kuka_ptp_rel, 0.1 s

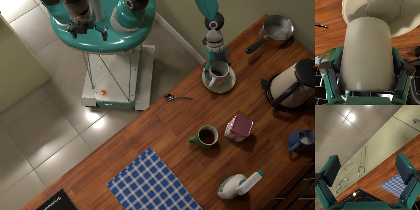R joints -52 31 67 -12 98 52, 364 74 290, 0 0 -100, 0 100 0, 96. L joints 53 2 116 28 18 -60, 375 568 86, 54 22 -81, -39 92 0, 76. Torso joints 534. Camera 888 349 1139, -32 -2 -95, -8 100 1

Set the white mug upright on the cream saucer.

L: PTP_REL {A1 0.88, A2 0.21, A3 0.15, A4 1.90, A5 -0.11, A6 -2.11}
L: GRIP(66.7)
